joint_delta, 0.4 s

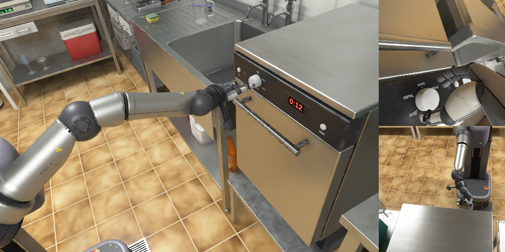R joints 121 -13 -16 52 -68 29 -39, 784 -72 252, 99 -11 6, 13 84 -53, 56, tips 13 5 105, 20 73 106, 5 73 106, -8 34 56. Torso joints 657. Camera 364 -658 717, 26 72 -64, 89 -44 -13

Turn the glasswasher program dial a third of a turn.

R494491472483442502528501t500500500i500500500m500501500r500500500
